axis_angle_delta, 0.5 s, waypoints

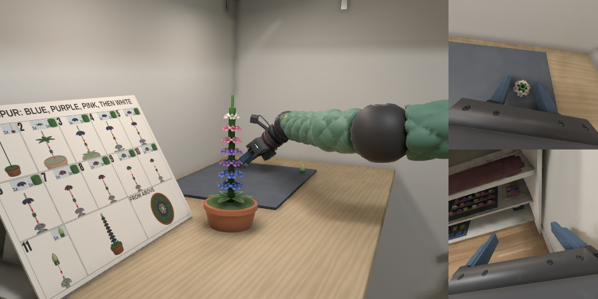R 454 -243 565, 84 0 -54, 0 -100 0, 110. L 1094 -89 785, 76 -8 -65, -10 -99 0, 49. Base. Camera 492 1173 1082, 46 -87 -18, -88 -47 1

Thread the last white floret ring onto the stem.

right position: 0.0 0.0 0.0; rotation: -1.00 0.04 0.02 0.1
left position: 0.0 0.0 0.5; gripper: 2.8
base: 0.0 0.0 0.0
